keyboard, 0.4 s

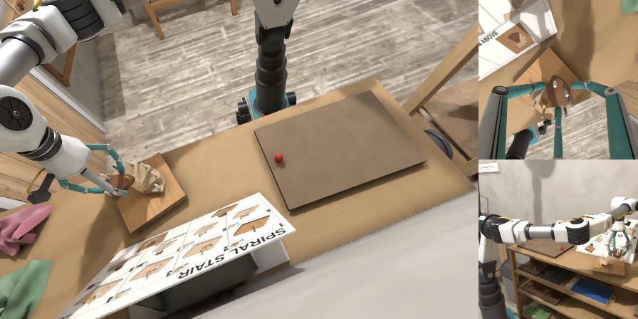R -372 499 181, -2 100 0, -79 -2 61, 62, tips 0 -38 199, 32 19 199, -32 19 199. Base. Camera 621, -9 90 43, 100 10 0

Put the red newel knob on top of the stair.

> d1 r29 z2 index 1 0 0 middle 0 1 1
